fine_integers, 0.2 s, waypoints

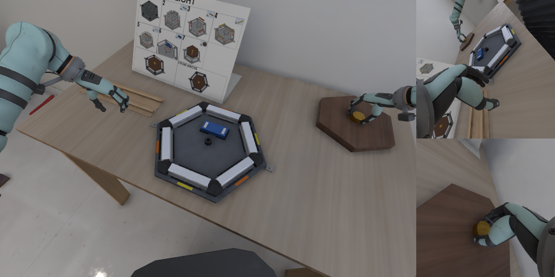R 503 -567 36, 1 0 -100, 95 31 1, 30, tips 13 18 104, 17 60 105, 3 60 105. L 569 195 99, 0 0 -100, 12 99 0, 41, tips 13 -12 105, 17 -66 105, 3 -67 105. Base. Head -8 46. Camera 144 -13 497, 58 -10 -81, -14 -99 2
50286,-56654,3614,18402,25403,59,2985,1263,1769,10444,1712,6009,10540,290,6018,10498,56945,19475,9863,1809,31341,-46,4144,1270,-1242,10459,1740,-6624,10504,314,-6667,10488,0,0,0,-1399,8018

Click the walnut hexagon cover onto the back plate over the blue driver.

50342,-56665,4208,18408,25391,64,1485,1497,4394,9622,1660,4178,10019,346,5197,10260,56935,19481,9876,1809,31339,-46,4142,1258,-1159,10378,1738,-6619,10506,314,-6671,10483,0,2,1,-1396,8018
